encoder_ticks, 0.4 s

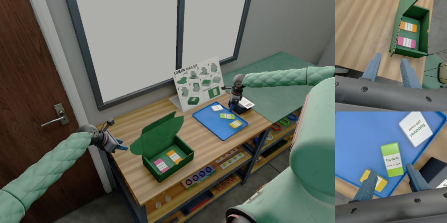R joints 100 72 -122 99 92 -61 -22, 719 -560 98, 7 8 -99, 73 -68 0, 60. L joints 94 60 -107 111 118 -47 -50, 719 203 221, 3 -65 -76, -100 -7 2, 40. Torso joints 759. Base. Camera 50 389 1022, 62 -41 -66, -56 -83 0
3184,2870,663,3179,3091,1352,1801,60,3118,2733,835,3315,3394,1513,1479,40,759,0,0,2048

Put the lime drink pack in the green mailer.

3124,2848,664,3149,3081,1406,1798,64,3117,2733,835,3314,3394,1513,1479,40,759,0,0,2048
